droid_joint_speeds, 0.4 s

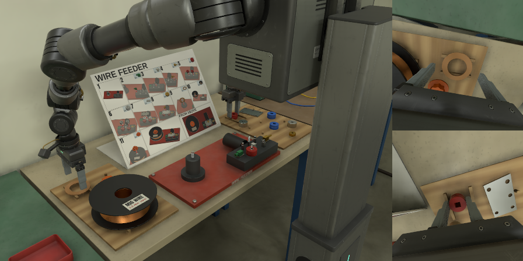R joints 65 23 -121 33 -46 17 -64, 582 -407 33, 0 0 -100, -3 -100 0, 39. L joints 72 26 -128 53 -44 12 -145, 573 373 58, 0 0 -100, 100 -3 0, 102. Torso joints 940. Base. Camera -414 755 731, 65 -61 -46, -69 -73 -1

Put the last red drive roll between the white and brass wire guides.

[0.23, 0.30, 0.16, 0.69, -0.16, -0.35, 0.13, 1.00, 0.00, 0.01, 0.00, 0.02, 0.00, -0.01, 0.00, 0.07, 0.000, 0.000, 0.000, 0.000]
